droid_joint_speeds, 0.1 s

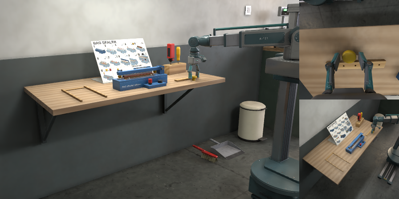R joints 59 86 72 72 0 -86 31, 359 -515 850, 0 1 -100, 100 -1 0, 53. Torso joints 630. Base. Camera 1687 866 1227, -55 -79 -27, -82 58 -1

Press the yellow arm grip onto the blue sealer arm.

[0.00, 0.00, -0.010, -0.010, 0.01, 0.09, 0.00, 0.71, 0.000, 0.000, 0.000, 0.00]
